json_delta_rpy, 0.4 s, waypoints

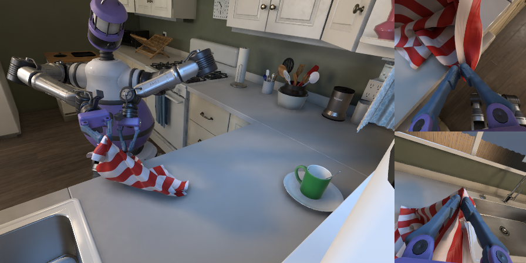R 604 274 1132, 72 68 -14, 69 -73 0, 3. L 419 248 972, 55 11 -83, 20 -98 0, 2. Camera 1100 587 1471, -87 -9 -49, -14 99 7

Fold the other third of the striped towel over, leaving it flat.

{"right": {"position": {"x": -1.2, "y": 1.6, "z": 0.4}, "rotation": {"roll": -4.4, "pitch": 4.9, "yaw": 1.0}, "grip": 0.06}, "left": {"position": {"x": -4.2, "y": -45.1, "z": -5.1}, "rotation": {"roll": 0.8, "pitch": -4.2, "yaw": -16.4}, "grip": 0.04}}
